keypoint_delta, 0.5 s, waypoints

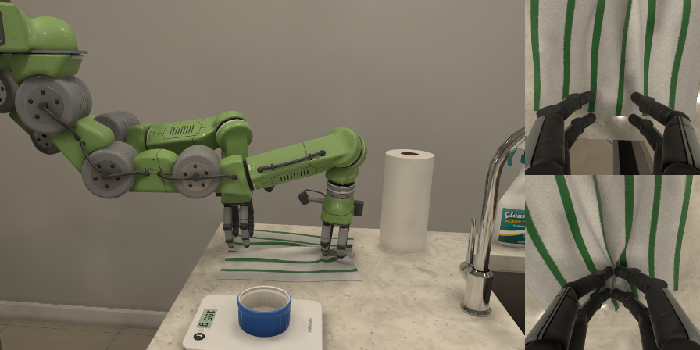R 165 436 995, -2 98 18, 27 -17 95, 0, tips 19 -5 147, 18 10 147, -18 5 146, -18 -8 148. L -50 420 1039, 7 100 0, -10 1 -99, 50, tips 18 33 146, 18 -33 147, -18 -33 147, -18 33 147. Camera 456, 0 25 97, 100 0 0

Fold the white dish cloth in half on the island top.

R506504478487490545491484542t500529481i500459472m500460470r500544468 L502523489500500495501500504t500500500i500500500m500500500r500500500
